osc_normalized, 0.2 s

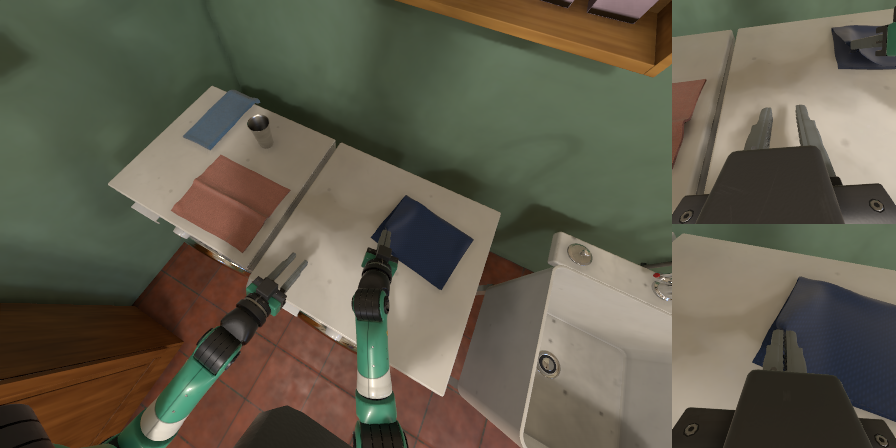R 498 0 50, 84 12 -53, 13 -99 0, 2. L 305 172 94, 89 -5 -46, -5 -100 0, 26. Base. Camera 248 27 668, 32 18 -93, 48 -88 0

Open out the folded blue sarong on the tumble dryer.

[-0.008, -0.107, 0.042, 0.005, -0.030, 0.000, 0.97, 0.221, -0.166, -0.047, 0.008, -0.010, -0.032, 0.36, 0.000, 0.000, 0.000]
